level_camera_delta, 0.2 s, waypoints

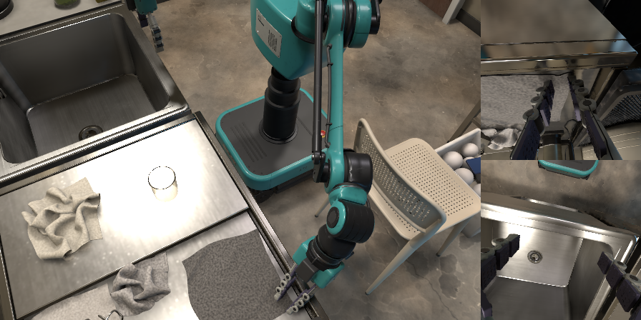R -261 743 929, 0 100 0, 47 0 -88, 116. L 102 852 209, -36 88 -31, 64 0 -76, 25. Camera 856, 0 83 56, 100 0 0

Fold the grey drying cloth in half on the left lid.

R500500500500500500500 L501503500500500500490
